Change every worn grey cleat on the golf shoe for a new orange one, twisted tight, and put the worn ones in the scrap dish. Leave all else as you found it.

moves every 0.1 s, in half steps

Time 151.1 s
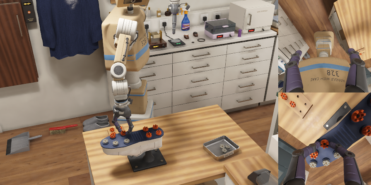C530 R470721546499600500585501448023t500480646i500519646e478612592 L545652709500600500486500401126t500575646i500426647e511586765

hold
hold
R498488501t500497500i500504500
R498478501t500496500e509496505
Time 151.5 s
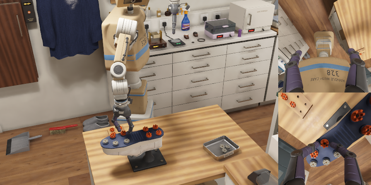C530 R470719546499600500585501447030t500476646i500523646e478612593 L545652709500600500486501401126t500575646i500426647e511586765

R498468499i500503500e515494504
R500466494e513498504
R506474481i500501500e509510496
R508486471
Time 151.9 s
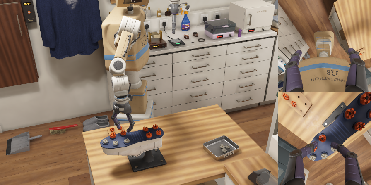C530 R471714543499600500585501447035t500474646i500525646e482611594 L545652709500600500486500401126t500575646i500426647e511586765

R508494465499498498500
R509498461
R511500463
R509504469
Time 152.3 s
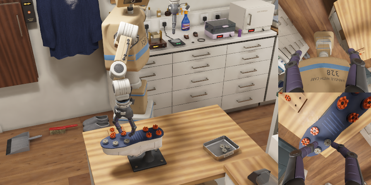C530 R473714534500600500586500448035t500474646i500525646e479616590 L545652709500600500486500401126t500575646i500426647e511586765

R506516479
R503526490
R501526498
R498520501
